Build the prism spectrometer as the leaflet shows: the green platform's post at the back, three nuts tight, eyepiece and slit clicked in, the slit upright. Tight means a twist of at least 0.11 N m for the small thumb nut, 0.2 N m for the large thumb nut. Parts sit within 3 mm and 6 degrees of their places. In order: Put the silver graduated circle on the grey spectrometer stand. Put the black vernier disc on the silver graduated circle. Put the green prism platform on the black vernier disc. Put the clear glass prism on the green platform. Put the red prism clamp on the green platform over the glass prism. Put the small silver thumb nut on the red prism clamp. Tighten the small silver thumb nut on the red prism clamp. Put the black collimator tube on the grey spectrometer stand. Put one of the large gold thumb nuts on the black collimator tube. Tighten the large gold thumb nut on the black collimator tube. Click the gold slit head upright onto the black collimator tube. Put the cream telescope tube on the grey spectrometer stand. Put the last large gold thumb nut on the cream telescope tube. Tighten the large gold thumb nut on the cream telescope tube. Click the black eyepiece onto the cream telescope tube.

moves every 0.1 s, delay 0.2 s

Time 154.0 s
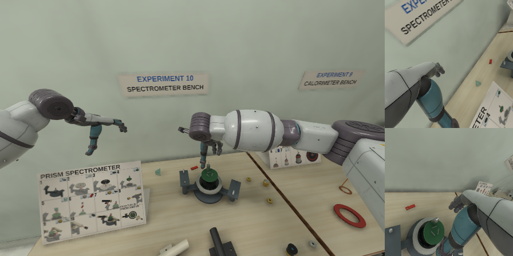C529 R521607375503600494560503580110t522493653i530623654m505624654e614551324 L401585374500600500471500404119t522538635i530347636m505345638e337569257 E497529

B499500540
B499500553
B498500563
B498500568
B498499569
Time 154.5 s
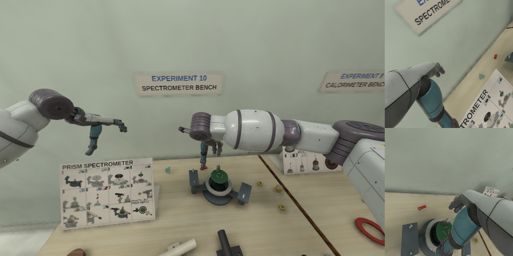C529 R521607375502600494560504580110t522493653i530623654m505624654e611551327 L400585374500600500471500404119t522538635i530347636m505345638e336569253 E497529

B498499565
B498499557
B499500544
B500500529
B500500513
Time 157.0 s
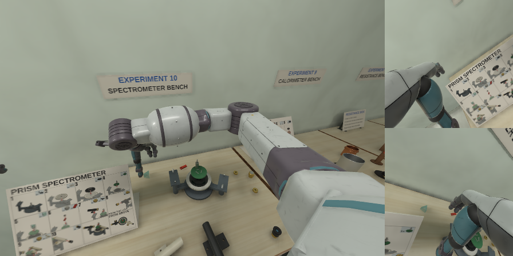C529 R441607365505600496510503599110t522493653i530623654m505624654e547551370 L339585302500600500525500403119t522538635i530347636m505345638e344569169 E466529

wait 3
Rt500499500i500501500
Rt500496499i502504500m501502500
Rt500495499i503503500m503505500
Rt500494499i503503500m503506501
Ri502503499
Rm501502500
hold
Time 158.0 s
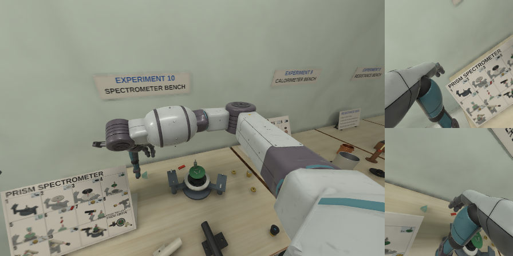C529 R441607364505600496509503600119t522487652i533628654m508629655e546551370 L338585301500600500525500403119t522538635i530347636m505345638e345569169 E465529

Ri500501500
hold
hold
hold
R495494501500502500500e493488500
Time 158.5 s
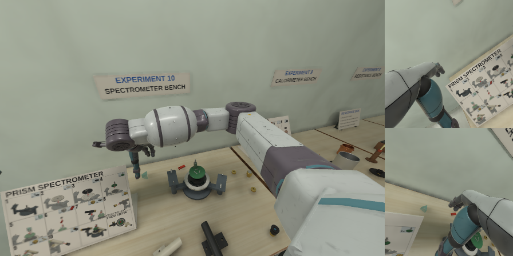C529 R441607364505600496509503600119t522486652i534630653m509630654e546551370 L338585301500600500525500403119t522538635i530347636m505345638e345569169 E465529

R488486501500505500500e484474500
R479474501501508500500e472457498
R472466500501511500500e463445495
R469459498501512500500e459437489
R469456495501513500500t500506501i500495501m500498500e459435483
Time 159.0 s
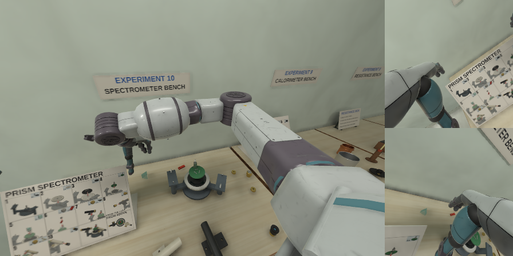C529 R433597365504600496521503598119t522486652i534630653m509630654e535534369 L338585301500600500525500403119t522538635i530347636m505345638e344569168 E465529

R470453492501513500500t500510501i500492501m500494500e460433477
R471455491501513500500t500512501i500490501m500491500e460435472
R471455491501513500500t500511500i500490500m500490500e462438467
R470455492501513500500t499511500i500490500m500490500e463441462
R469458497501514500500t499511500i500490500m500489500e463448459
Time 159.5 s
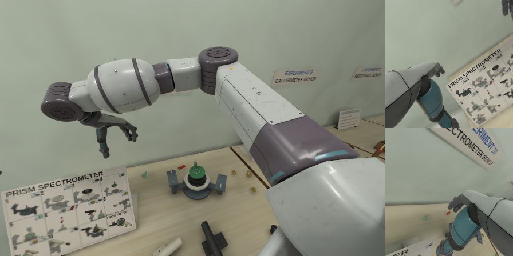C529 R417574361503600497544502590101t522499653i534618655m509621654e514500356 L338585301500600500525500403119t522538635i530347636m505345638e344569169 E465529

R470467502501515500500t500511500i500490500m500489500e462471467
R476485511501515501500t500507500i500489500m500489500e469496483
R486506520501514501500t500505500i500490500m500489500e477511495
R499528527501513500500t500504500i500496500m500495500e486520505
R508539528502513500500t500504500i500497500m500495500e494523510
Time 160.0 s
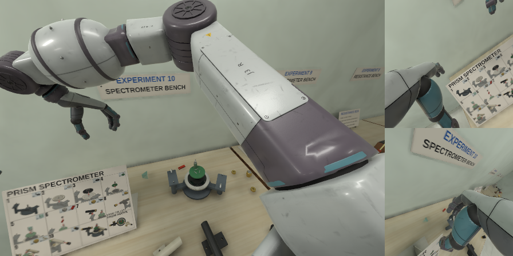C528 R403562364502600497567501574070t521512653i534602655m509604654e496489344 L338586301500600500525500403119t522538635i530347636m505345638e345569169 E465529

R513546525502513500500t500502500m500499500e497527513
R513546523501513501500t500508500i500494500m500495500e499526513
R513546522501513501500t500501500i500499500m500499500e499526512
R514549520501513500500i500501500e499532513
R514547520502513500500e501535514
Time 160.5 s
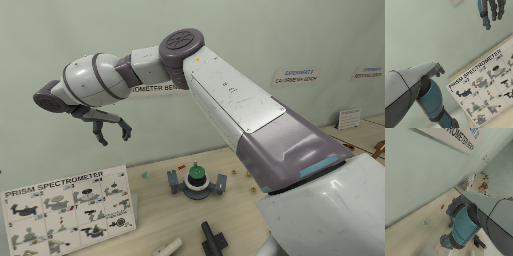C528 R409585377500600498583501556058t521519653i534596655m509598654e494502349 L339585301500600500525500403119t522538635i530347636m505345638e345569169 E465529

R514548521501512500500e501535512
R514552519501509500500e500534510
R512549517501507500500e500529507
R511549515501505500500e500529506
R511552513e499531506
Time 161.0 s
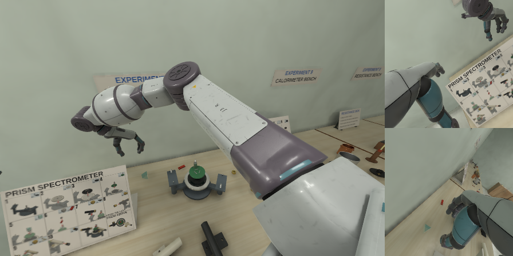C529 R416612388500600500592500538062t521517653i534599655m509599654e494520355 L338585301500600500525500403119t522538635i530347636m505345638e345569168 E465529

R509551512501501501500e499529505
R507550510e499531504
R506549507e501539505
R504544504e501537503
R502531502
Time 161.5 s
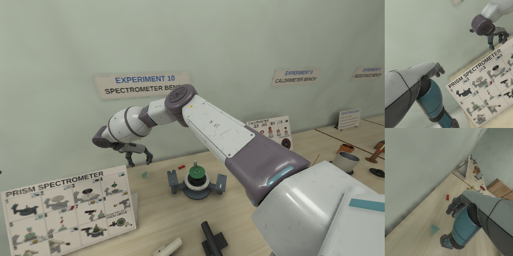C529 R420639394500600500593500536062t521517653i534599655m509599654e493539357 L338585301500600500525500403119t522538635i530347636m505345638e345569169 E465529

R500518500
R500508499
hold
R500500500
hold
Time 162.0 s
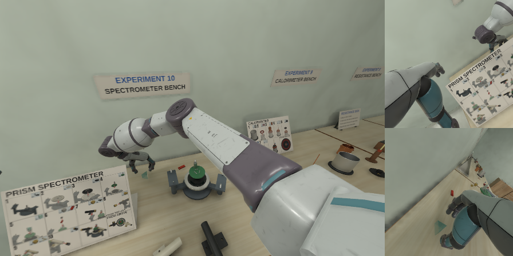C529 R420649395500600500593500536062t521517653i534599655m509599654e493546357 L338585301500600500525500403119t522538635i530347636m505345638e345569169 E465529

hold
hold
R499504502
R499510504
R499517504499499499500
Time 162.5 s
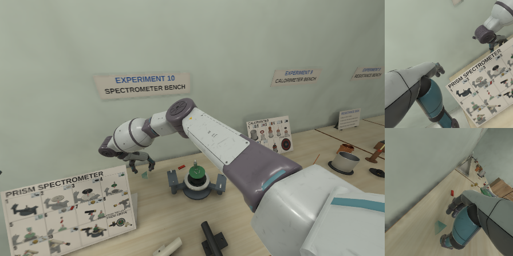C529 R420649395500600500593500536062t521517653i534599655m509599654e493546357 L338585301500600500525500403119t522538635i530347636m505345638e345569169 E465529

R498521505
R498522503e498524498
R500521500
R501515500
R500507500
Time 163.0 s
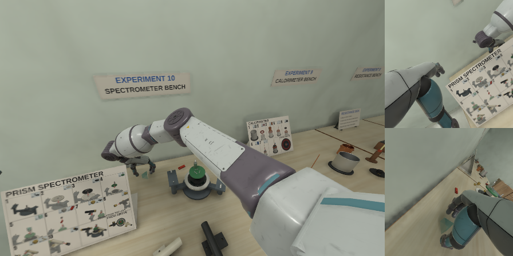C529 R420660396501600499593500536062t521517653i534599655m509599654e491557355 L339585301500600500525500403119t522538635i530347636m505345638e345569168 E465529

hold
R500502499
hold
Rt500502500i500498500m500498500
Rt500505500i500495500m500495500
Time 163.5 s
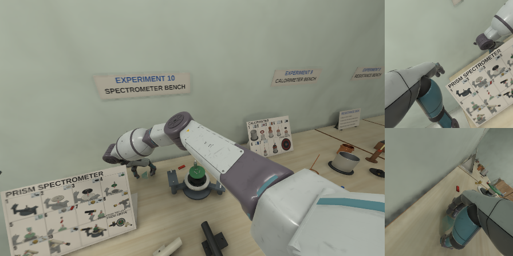C529 R420662397500600500593500537062t521517653i534599655m509599654e490558355 L338585301500600500525500403119t522538635i530347636m505345638e345569169 E465529

Rt500509500i500491500m500492500
Rt500511500i500490500m500490500
Rt500511500i500489500m500489500
Rt500509500i500489500m500489500
Rt500509500i500489500m500489500
Rt500497500i500497500m500490500
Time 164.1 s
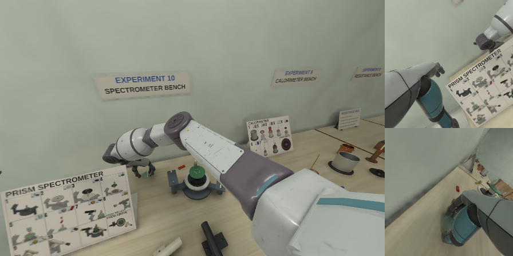C529 R420662397500600500593500537036t521529653i534586655m509586654e490558355 L338585301500600500525500403119t522538635i530347636m505345638e345569169 E465529

Rt501504499i499498499m500499499
R500501500t501512497i499496498m500498497
Rt501519495i499495498m500498497
Rt501517496i499494498m500495498
Rt502516497i499491498m500492498
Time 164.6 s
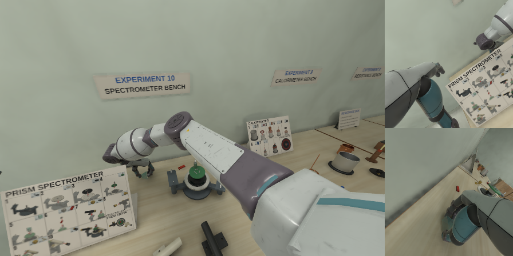C529 R420662397500600500593500537030t521531653i533581655m509582654e490558355 L338585301500600500525500403119t522538635i530347636m505345638e345569169 E465529

Rt502515497
hold
Rm499492497
R500495500
R500488499
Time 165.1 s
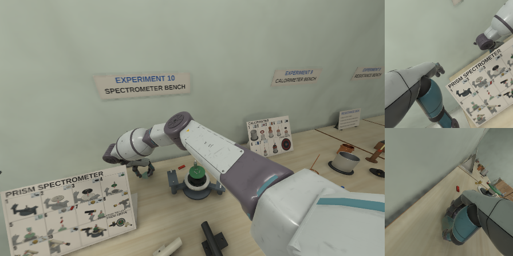C529 R420662397500600500593500537029t521532653i534581655m510582654e490558355 L338585301500600500525500403119t522538635i530347636m505345638e345569169 E465529

R502474496
R505463492
R509453487e519465510
R513450483e522462510
R514449481e523463509
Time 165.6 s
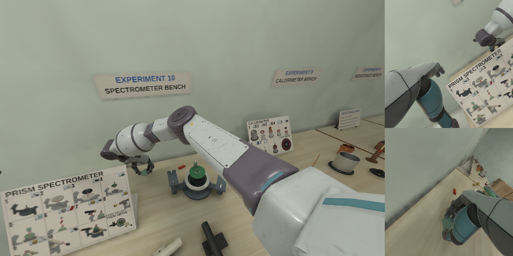C529 R422650394500600500593500537029t521532653i534581655m509582654e497547359 L338585301500600500525500403119t522538635i530347636m505345638e345569168 E465529

R514451479e523467508
R515451478e523468506
R516451477e520460501
R517454475e517455498
R518460473e516461497
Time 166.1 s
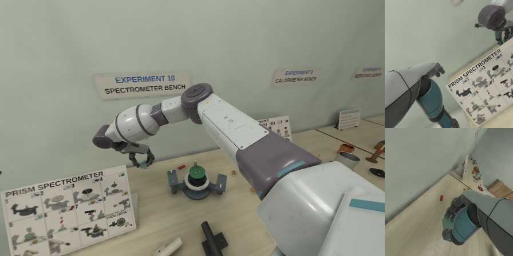C529 R429623383500600501593500537029t521532653i534581655m509582654e510527362 L338585301500600500525500403119t522538635i530347636m505345638e345569168 E465529

R515473477e511470496
R510481486e505472494
R505492493e500482495
hold
hold
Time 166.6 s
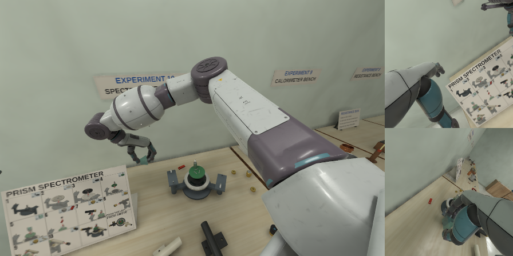C528 R437607373500600500593500537029t521532653i534581655m509582654e514511361 L338585301500600500525500403119t522538635i530347636m505345638e344569169 E465529

hold
B499500499
B495501491
B488502477
B479503461
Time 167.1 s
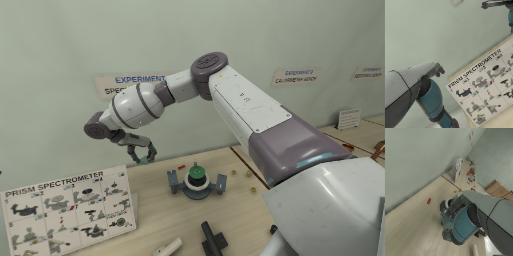C529 R437607372500600500593500537029t521532653i534581655m509582654e515511360 L338585301500600500525500403119t522538635i530347636m505345638e345569169 E465529

B471504448
B466505438
B463506432
B463506431
B465506434
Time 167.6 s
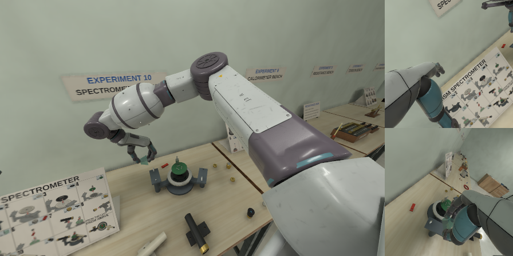C529 R437607372500600500593500537029t521532653i534581655m509582654e519511358 L338585301500600500525500403119t522538635i530347636m505345638e344569171 E465529

B469505442
Rt503516496i499492498 B475504454
B483503468
B492501484
hold
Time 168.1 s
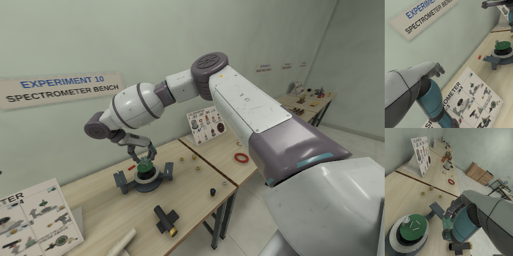C528 R437607372500600500593500537029t521532653i534581655m509582654e516511360 L338585301500600500525500403119t522538635i530347636m505345638e344569170 E465529

hold
hold
hold
hold
hold
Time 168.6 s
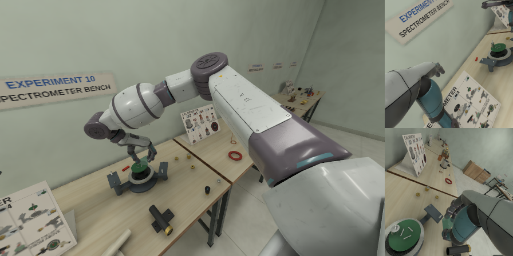C529 R437608372501600499593500537029t522532653i534581655m509582654e515511360 L339585301500600500525500403119t522538635i530347636m505345638e345569168 E465529

hold
hold
hold
hold
E512500
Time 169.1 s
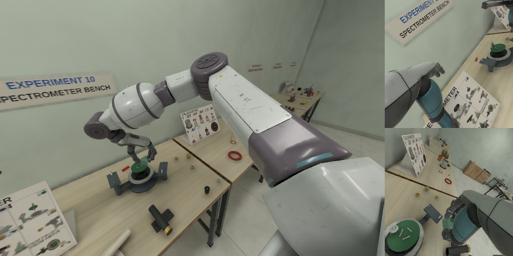C529 R437607372500600500593500537029t522532653i534581655m509582654e514511360 L338585301500600500525500403119t522538635i530347636m505345638e345569169 E465529

E539500
E569500
E589500
E587500
E564500
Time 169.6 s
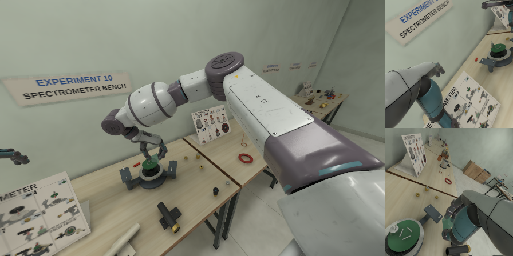C529 R464607381500600500598500520029t522532653i534581655m509582654e538511356 L354585328500600500508500400119t522538635i530347636m505345638e337569197 E476529

hold
hold
hold
hold
hold
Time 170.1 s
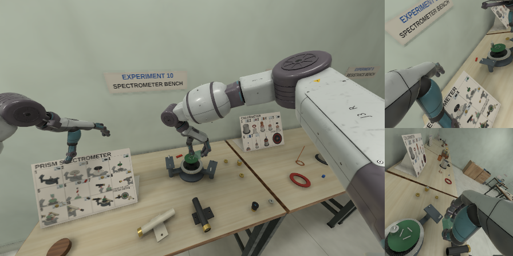C529 R506607385500600500600500492029t522532653i534581655m509582654e571511340 L387585364500600500480500402119t522538635i530347636m505345638e335569242 E491529

hold
R498502506500501500500
R495505514500503500500
R490510525500506500500
R486515535500509500500
R484521540500510500500e464526509
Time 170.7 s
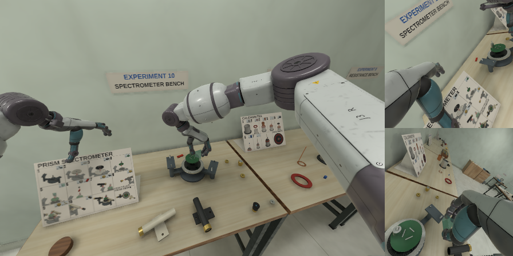C528 R505609389500600499599500489029t522532653i534581655m509582654e567514342 L387585364500600500480500402119t522538635i530347636m505345638e335569243 E491529

R484524541501510500500e461528508
R487525534501509500500e464529506
R491526525501507500500
R495520515502504500500
R498514506
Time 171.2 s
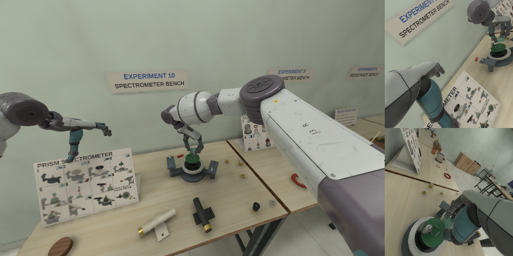C529 R498621408500600497596499471029t522532653i534581655m509582654e548530345 L387585364500600500480500402119t522538635i530347636m505345638e335569242 E491529

R500507502
R500502500501500500500t501516496
hold
R500500500
hold
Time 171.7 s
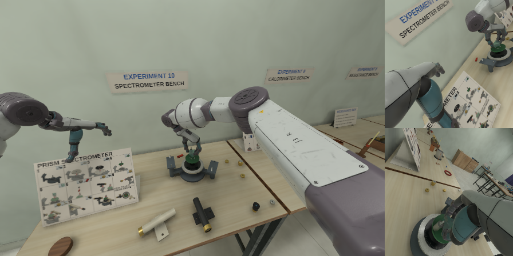C529 R497626411500600499595500469029t522532653i534581655m509582654e545534346 L387585364500600500480500402119t522538635i530347636m505345638e335569242 E491529

R500501500501499500500
R499503499
R499504498501499500500
R500504498
R501504498
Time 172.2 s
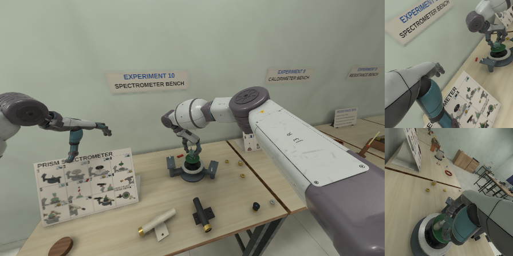C529 R497627411500600500595500470029t522532653i534581655m509582654e546534346 L387585364500600500480500402119t522538635i530347636m505345638e335569242 E491529

R502505498
R502505497
R503504497
R502504498
R502505498
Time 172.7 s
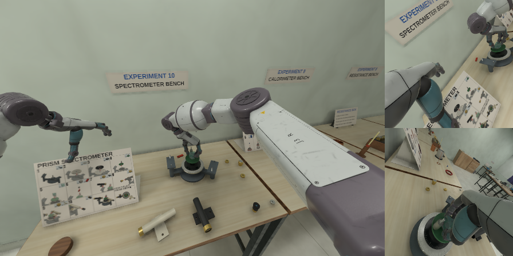C529 R497630409500600501596500471029t521532653i534581655m509582654e547534346 L387585364500600500480500402119t522538635i530347636m505345638e335569242 E491529

R500500500
hold
hold
hold
hold
hold
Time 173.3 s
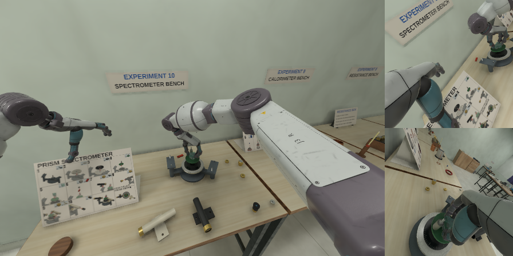C529 R498630409500600501596500470029t521532653i534580655m509582654e548535346 L387585364500600500480500402119t522538635i530347636m505345638e335569242 E491529

Rt501514497i500494498m500494498
Rt500506499i500498499m500497499
Rt500499500i500501500m500501500
hold
Rt500499500i500501500m500501500
Rm500501500
Rt500498500i500502500m500502500
Rt500494500i500507500m500506500
Rt500490500i500511500m500509500
Rt500494500
Rt500498500
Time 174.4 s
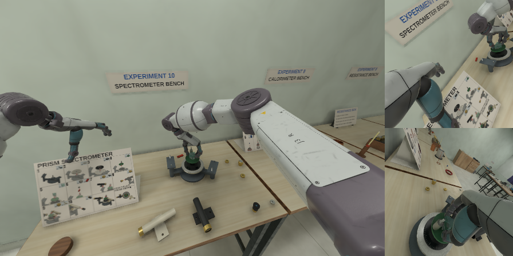C529 R498630409500600501596500470040t521526653i534586655m509587654e548535346 L387585364500600500480500402119t522538635i530347636m505345638e335569242 E491529

Rt500501500i500501500
hold
R500497500
R500492500
R500485500
R500480500
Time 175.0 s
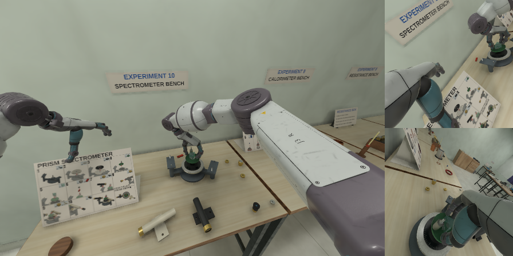C529 R498629409500600501596500470050t521522653i534593655m509593654e548534346 L387585364500600500480500402119t522538635i530347636m505345638e335569242 E491529

R499477500
R499476499
R500480499
R500485501e499489498
R500493501
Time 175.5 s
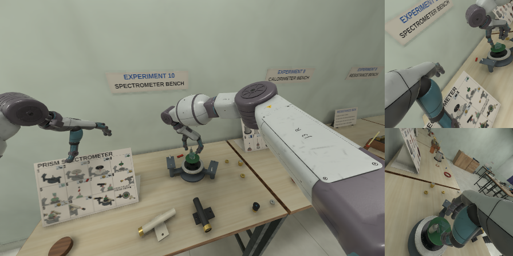C529 R498618409500600501596500471050t521522653i534593655m509593654e550528346 L387585364500600500480500402119t522538635i530347636m505345638e335569242 E491529

hold
hold
hold
R500499500
hold
